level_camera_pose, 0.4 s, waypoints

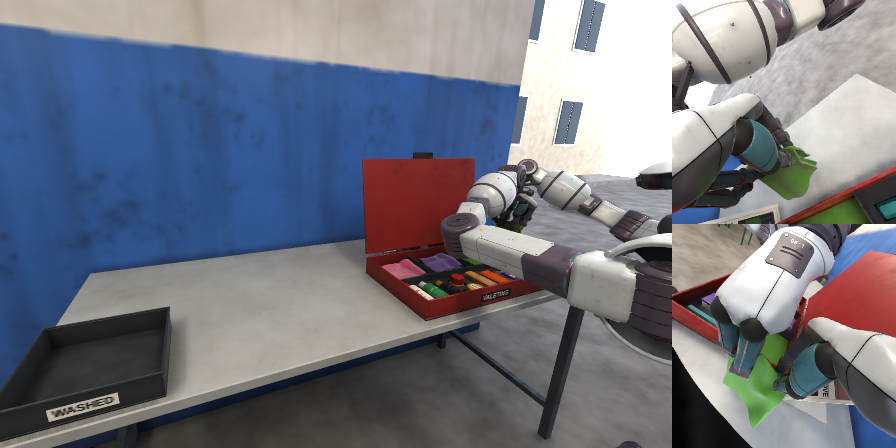R 754 366 1387, -4 100 4, -91 -2 -41, 3, tips 23 39 155, 31 64 155, 5 61 155. L 790 365 1312, -6 98 16, -91 1 -40, 4, tips 20 -42 154, 31 -65 155, 6 -68 156. Base. Camera 1361, 1 28 96, 100 -2 0
R689591597496600504409498459003t500500500i500500500m500500500 L697591578494598516409501460004t500500500i500500500m500500500 B500500500

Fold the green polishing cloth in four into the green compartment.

R680596593496600504409498459000t500527491i498484493m501493496 L689596574494598517409501460000t503476492i498513495m500510496
